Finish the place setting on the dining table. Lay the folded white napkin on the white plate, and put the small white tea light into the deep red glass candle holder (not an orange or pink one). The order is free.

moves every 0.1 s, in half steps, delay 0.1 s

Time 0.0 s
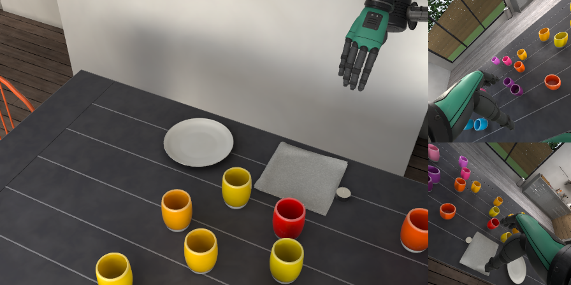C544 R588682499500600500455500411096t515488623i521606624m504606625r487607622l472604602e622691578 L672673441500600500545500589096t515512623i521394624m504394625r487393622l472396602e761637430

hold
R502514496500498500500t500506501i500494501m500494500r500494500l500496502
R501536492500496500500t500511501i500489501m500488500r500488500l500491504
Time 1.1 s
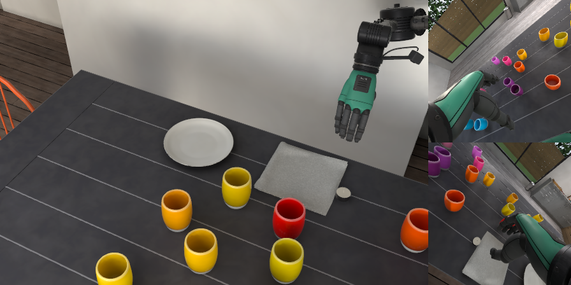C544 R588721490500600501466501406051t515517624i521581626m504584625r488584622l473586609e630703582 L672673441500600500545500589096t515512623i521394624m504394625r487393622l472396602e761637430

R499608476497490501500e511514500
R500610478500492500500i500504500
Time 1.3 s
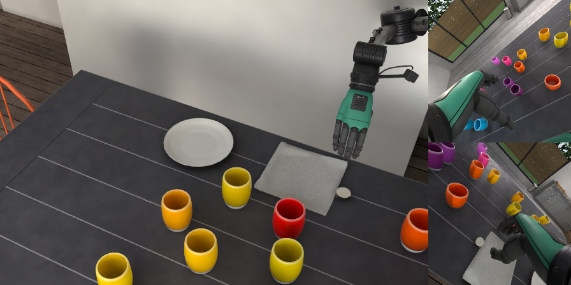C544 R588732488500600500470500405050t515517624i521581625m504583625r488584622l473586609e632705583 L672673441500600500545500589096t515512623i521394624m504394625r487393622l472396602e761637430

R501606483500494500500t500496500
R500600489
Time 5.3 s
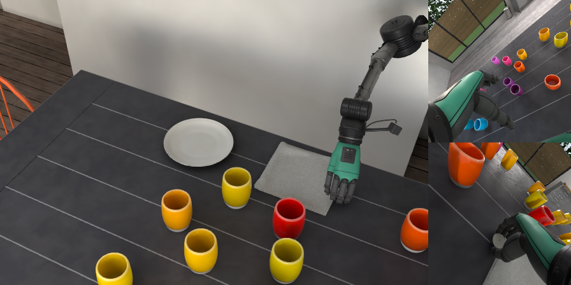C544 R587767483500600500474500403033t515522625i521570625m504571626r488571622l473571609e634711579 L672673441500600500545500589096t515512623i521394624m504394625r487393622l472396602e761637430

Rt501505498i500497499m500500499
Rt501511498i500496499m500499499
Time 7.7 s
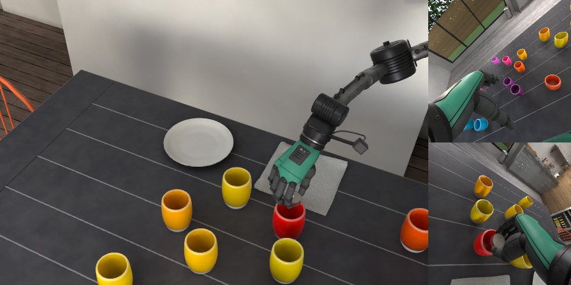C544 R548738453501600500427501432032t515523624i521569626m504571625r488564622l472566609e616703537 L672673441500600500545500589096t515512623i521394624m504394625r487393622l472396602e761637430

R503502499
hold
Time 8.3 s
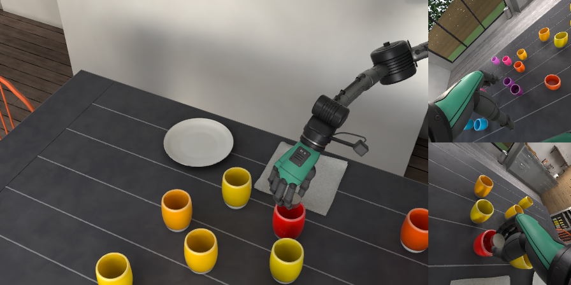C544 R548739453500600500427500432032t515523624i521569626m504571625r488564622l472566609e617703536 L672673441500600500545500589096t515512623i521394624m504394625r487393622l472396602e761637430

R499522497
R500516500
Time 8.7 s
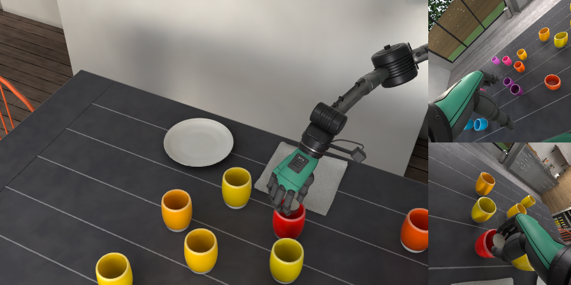C544 R548743452500600500427500432032t515523624i521569626m504571625r488564622l472566609e617704535 L672673441500600500545500589096t515512623i521394624m504394625r487393622l472396602e761637430

R500498500
Rt500510498i500493498
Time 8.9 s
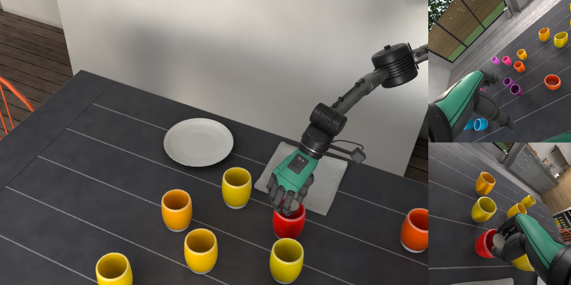C544 R548743452500600500427500432032t515523624i521569626m504571625r488564622l472566609e617705535 L672673441500600500545500589096t515512623i521394624m504394625r487393622l472396602e761637430

Rt500505499i500497499m500498499
Rt500499500i500501500m500501500
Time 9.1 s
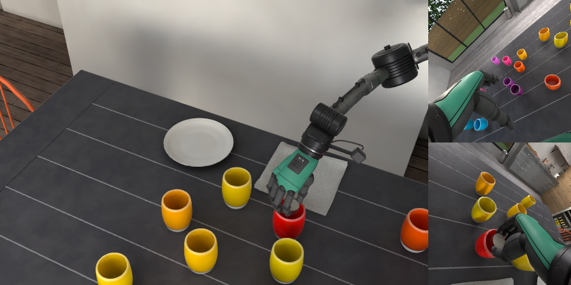C544 R548743452500600500427500432032t515523624i521569625m504570625r488564622l472566609e617705535 L672673441500600500545500589096t515512623i521394624m504394625r487393622l472396602e761637430

Rr500501500l500501500
Rt500499500i500502500m500502500r500502500l500502500
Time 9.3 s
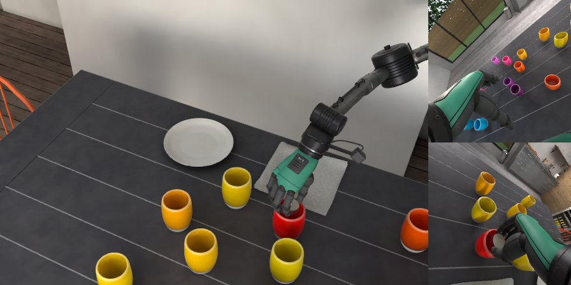C544 R548743452500600500427500432034t515522624i521570626m504571625r488564622l472566609e617705535 L672673441500600500545500589096t515512623i521394624m504394625r487393622l472396602e761637430

Rt500498500i500502500m500502500r500503500l500503500
Rt500497500i500503500m500503500r500504500l500504500
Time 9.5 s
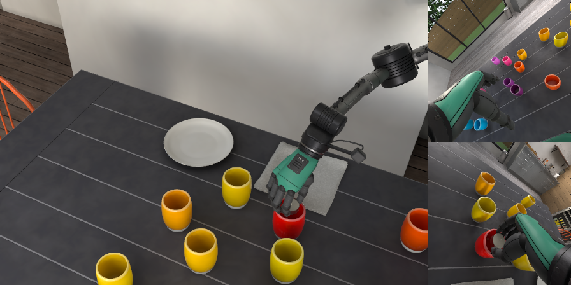C544 R548743452500600500427500432035t515521624i521571626m504572625r488565622l472567609e617705535 L672673441500600500545500589096t515512623i521394624m504394625r487393622l472396602e761637430

Ri500504500r500505500l500505500
Ri500503500r500508500l500508500
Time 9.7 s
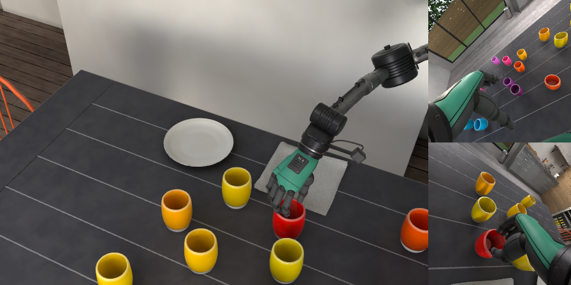C544 R548743452500600500427500432039t515520624i521573626m504574625r488568622l472570609e617705535 L672673441500600500545500589096t515512623i521394624m504394625r487393622l472396602e761637430

Ri500501500r500507500
hold
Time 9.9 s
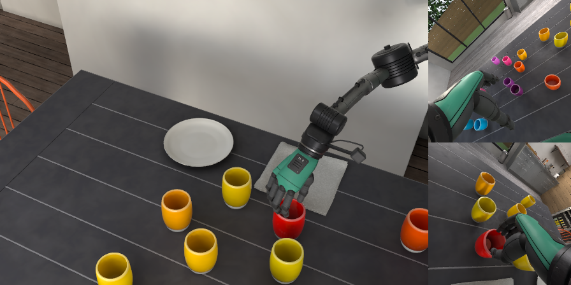C544 R548743452500600500427500432041t514519624i521575626m504575625r488572622l472575609e617704535 L672673441500600500545500589096t515512623i521394624m504394625r487393622l472396602e761637430

hold
R500484500500508500500t501500500i500499500m500499500
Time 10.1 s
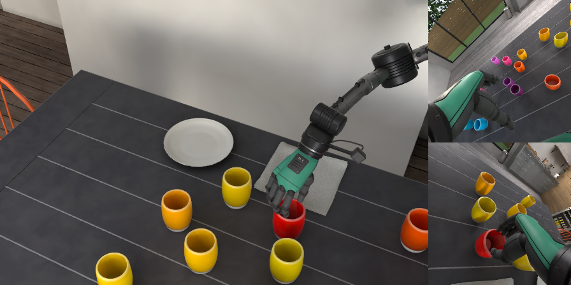C544 R548743452500600500427500432041t514519624i521575626m504575625r488575622l472577609e617704535 L672673441500600500545500589096t515512623i521394624m504394625r487393622l472396602e761637430

R499468502500516500500
R501456507500524500500
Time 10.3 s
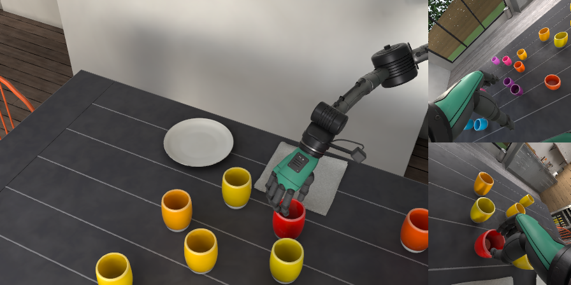C544 R547741452500600500424500435041t515519624i521575626m504575625r488575622l472577609e617704535 L672673441500600500545500589096t515512623i521394624m504394625r487393622l472396602e761637430

R501454518500530500500
R502456531500534500500
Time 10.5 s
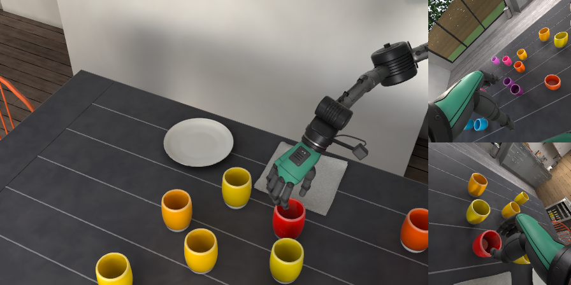C544 R548737453500600500418500442040t515519624i521574626m504574625r488575622l472577609e617703535 L672673441500600500545500589096t515512623i521394624m504394625r487393622l472396602e761637430

R500464546500536500500
R501476559500536500500
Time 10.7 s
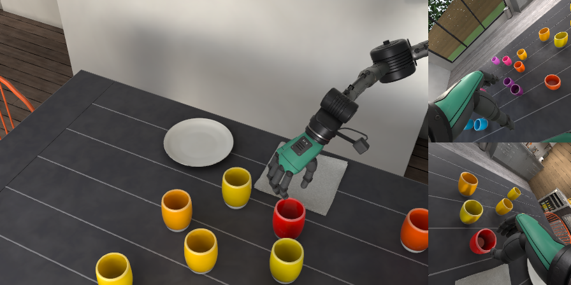C544 R548732457500600500412500453040t515519624i521574626m504574625r488575622l472577609e616702537 L672673441500600500545500589096t515512623i521394624m504394625r487393622l472396602e761637430

R502484568500536500500
R500486572500536500500
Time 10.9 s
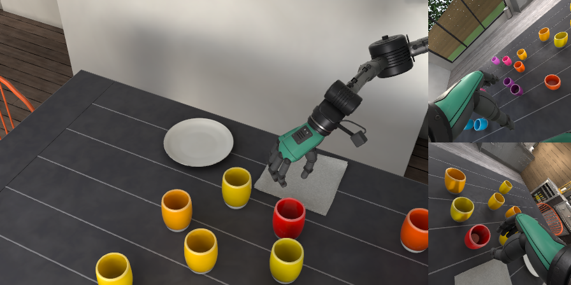C544 R548730464500600499406499466040t515519624i521574626m504574625r488575622l472577609e616702542 L672673441500600500545500589096t515512623i521394624m504394625r487393622l472396602e761637430

R500486572501534498500
R502486572503534499500
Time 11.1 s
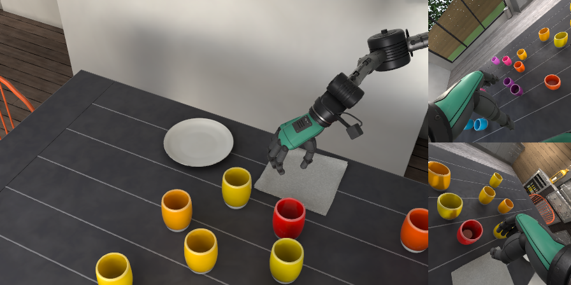C544 R548729471499600499402499478040t515519624i521574626m504574625r488575622l472577609e616701547 L672673441500600500545500589096t515512623i521394624m504394625r487393622l472396602e761637430

R502488572503536499500
R502488572501536498500
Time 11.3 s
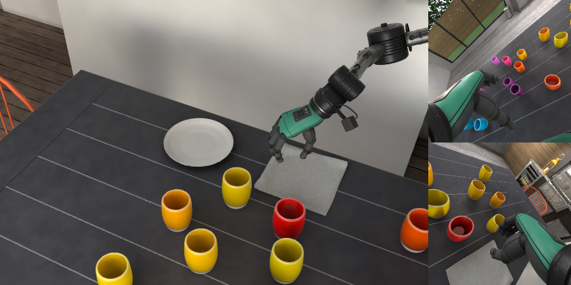C544 R548727479499600500400499491040t515519624i521574626m504574625r488575622l472577609e616699552 L672673441500600500545500589096t515512623i521394624m504394625r487393622l472396602e761637430

R502488572501536498500e500474541
R502486572502536501500e503476540
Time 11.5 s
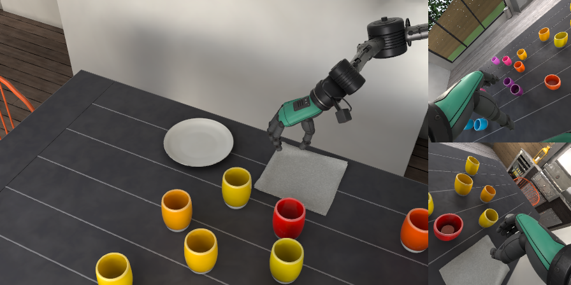C544 R548726487500600499400500504040t515519624i521574626m504574625r488575622l472577609e616698557 L672673441500600500545500589096t515512623i521394624m504394625r487393622l472396602e761637430

R500486572502536501500e505482535
R501488570501534498500
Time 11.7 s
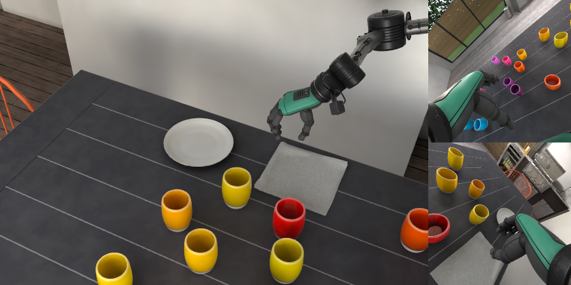C544 R548725494499600500402499518040t515519624i521574626m504574625r488575622l472577609e616695561 L672673441500600500545500589096t515512623i521394624m504394625r487393622l472396602e761637430

R502490564501530498500
R501492548501524498500
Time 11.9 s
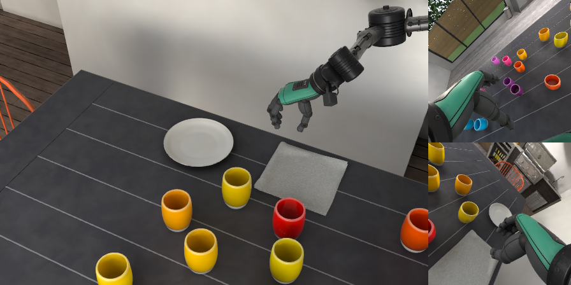C544 R548723501499600499404500529040t515519624i521574626m504574625r488575622l472577609e617694565 L672673441500600500545500589096t515512623i521394624m504394625r487393622l472396602e761637430

R501496533501516498500
R501498518
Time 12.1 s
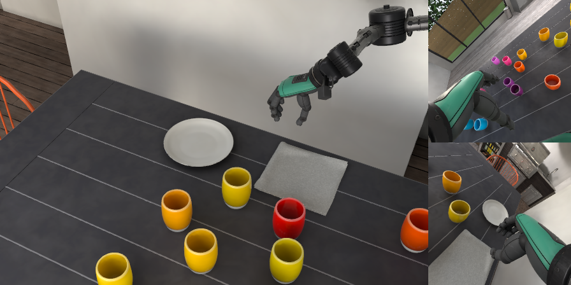C544 R548723506499600499407500537040t515519624i521574626m504574625r488575622l472577609e618695566 L672673441500600500545500589096t515512623i521394624m504394625r487393622l472396602e761637430

R500500506503502499500
hold
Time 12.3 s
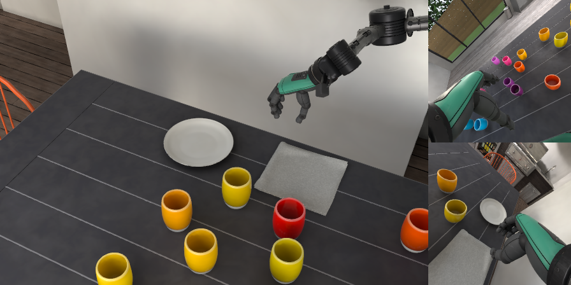C544 R548723507500600499408500539040t515519624i521574626m504574625r488575622l472577609e618695567 L672673441500600500545500589096t515512623i521394624m504394625r487393622l472396602e761637430

hold
L500500500
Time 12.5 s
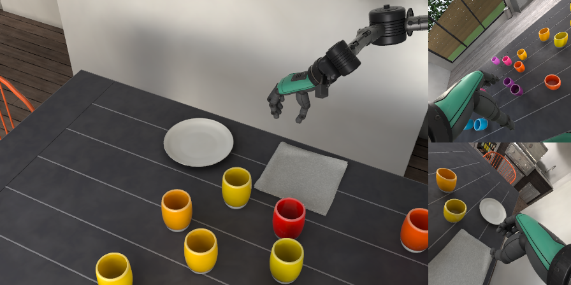C544 R548723507500600500408500539040t515519624i521574626m504574625r488575622l472577609e618695567 L672673441500600500545500589096t515512623i521394624m504394625r487393622l472396602e761637430

R500506500e502518496 L500508500e492522492
R501520498e503542488 L501520498e485550483
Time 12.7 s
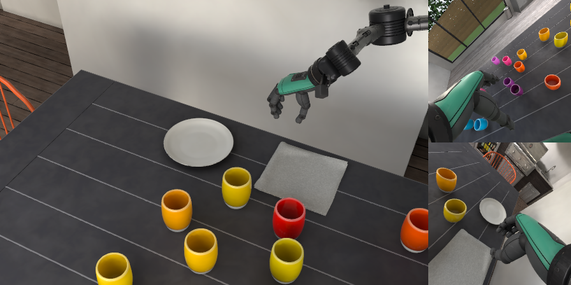C544 R548723507500600500408500539040t515519624i521574626m504574625r488575622l472577609e618695567 L672673441500600500545500589096t515512623i521394624m504394625r487393622l472396602e761637430

R501536498e504566484 L499536497e481572477
R499546497e505576483 L497546497503500499500e478580476
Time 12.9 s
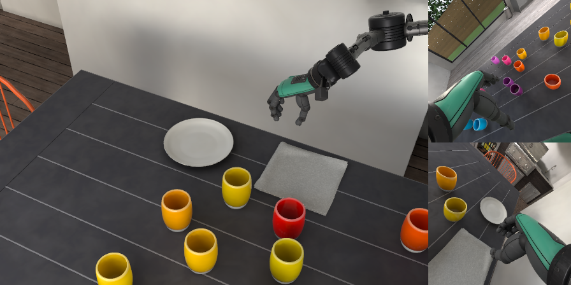C544 R548726507500600500408500539040t515519624i521574626m504574625r488575622l472577609e618699566 L672676441500600500545500589096t515512623i521394624m504394625r487393622l472396602e760642428

R501556498e505580483 L499556497e478586476
R500554500e505578483 L499556497e479584478
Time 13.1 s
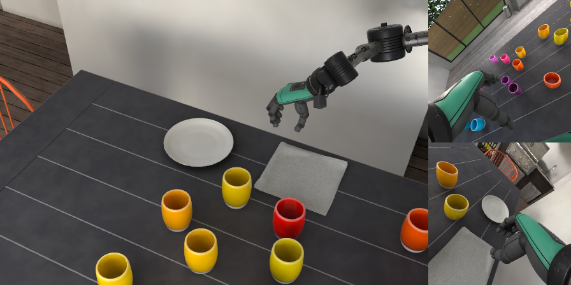C544 R548732507500600500408500539040t515519624i521574626m504574625r488575622l472577609e619707564 L672682440501600501545498589096t515512623i521394624m504394625r487393622l472396602e758651425

R502548501503500499500e502572484 L500548500e480576481
R500546500e502568484 L500544500e479570483
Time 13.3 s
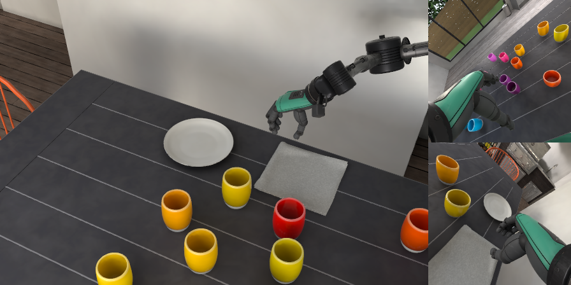C544 R548737507500600500408500539040t515519624i521574626m504574625r488575622l472577609e620715562 L672688440501600501545498589096t515512623i521394624m504394625r487393622l472396602e755660423

R500542500e502564486 L500542500e481566483
R500540500e501562487 L500542500e480564485
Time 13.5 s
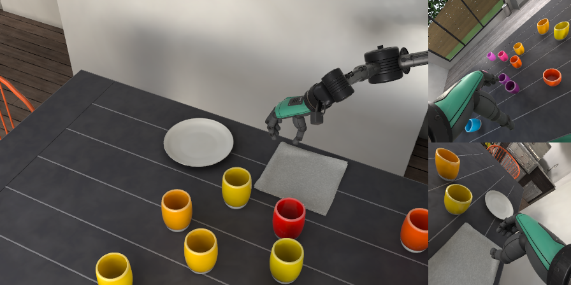C544 R548743507501600501408500539040t515519624i521574626m504574625r488575622l472577609e620723561 L672693440501600501545499589096t515512623i521394624m504394625r487393622l472396602e753667421

R500540500e501564487 L502542501e480562485
R500542500e502566486 L502540501e480560485
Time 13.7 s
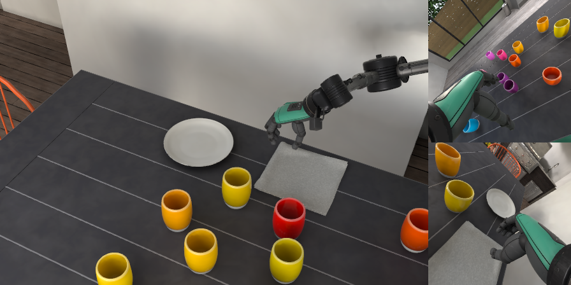C544 R548747507501600501408500539040t515519624i521574626m504574625r488575622l472577609e620729559 L672697440501600501545499589096t515512623i521394624m504394625r487393622l472396602e751674419

R500540500e500564485 L500538500e484552487
R500540500e500566485 L499540502e488542488
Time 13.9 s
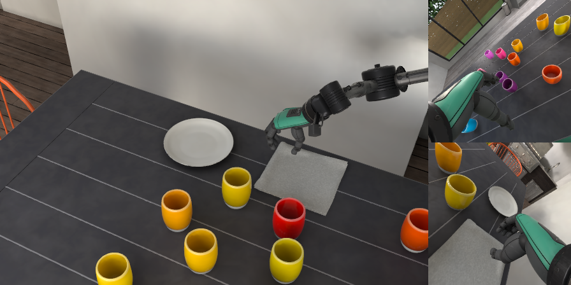C544 R548751507501600501408500539040t515519624i521574626m504574625r488575622l472577609e620736558 L672702440501600501545499589096t515512623i521394624m504394625r487393622l472396602e749681417

R502542501e501572481 L501544503e492538488
R502540501e502572479 L501542503e493534486
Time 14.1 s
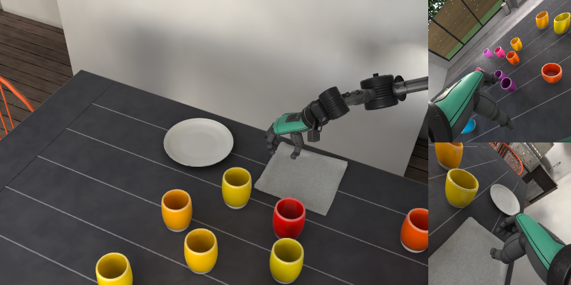C544 R548756507500600501408500539040t515519624i521574626m504574625r488575622l472577609e620743556 L672706440501600501545499589096t515512623i521394624m504394625r487393622l472396602e748686416

R500534500e500568478 L502534501e494530489
R501526503497500501500e497564477 L503526503e493526491
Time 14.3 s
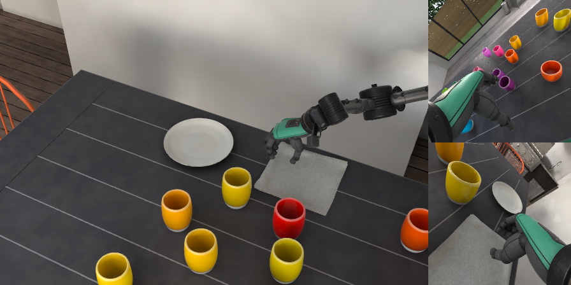C544 R548760507500600501408500539040t515519624i521574626m504574625r488575622l472577609e621751554 L672711440501600501545499589096t515512623i521394624m504394625r487393622l472396602e747689415

R502516501e497554477 L503514503498500499500e493518495
R502504501e498532480 L503502503
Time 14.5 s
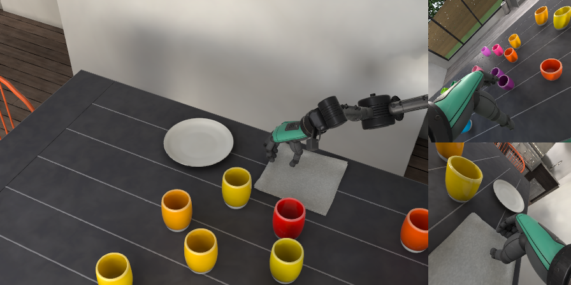C544 R548763507500600500408500539040t515519624i521574626m504574625r488575622l472577609e620758552 L672713440501600501545499589096t515512623i521394624m504394625r487393622l472396602e747692414

Re500508489 L502496505499500502500
R501498503
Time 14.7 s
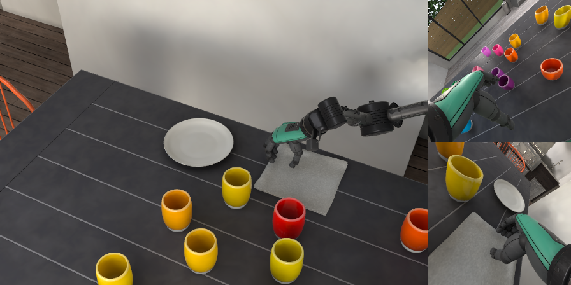C544 R548763507500600500408500539040t515519624i521574626m504574625r488575622l472577609e620762549 L672713440501600500545499589096t515512623i521394624m504394625r487393622l472396602e746693413

L500502500
hold
